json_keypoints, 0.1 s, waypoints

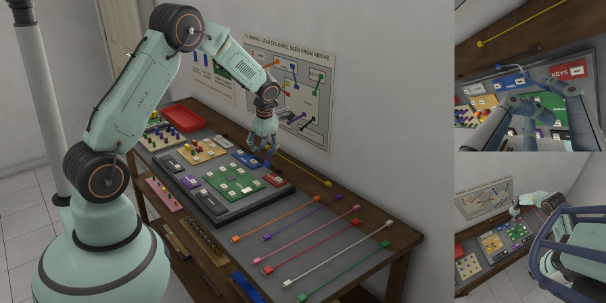R 556 118 125, 14 24 -96, -75 -61 -26, 34, tips 0 29 103, 20 12 146, -20 11 146. Base. Camera -118 -802 758, 43 76 -49, 84 -53 -8
{"arm": {"points": [539.7, 90.2, 240.5, 576.6, 135.0, 132.0, 536.2, 101.9, 118.1], "thumb": [0.0, 28.6, 102.6], "index": [20.2, 11.6, 146.1], "middle": [-20.4, 11.0, 146.4]}, "base": [0.0, 0.0, 0.000]}

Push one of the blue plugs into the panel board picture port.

{"arm": {"points": [573.3, 70.4, 230.4, 596.1, 123.9, 122.1, 567.4, 80.9, 108.0], "thumb": [0.0, 27.9, 101.5], "index": [20.3, 11.7, 146.2], "middle": [-20.3, 11.0, 146.5]}, "base": [0.4, 0.4, 0.000]}
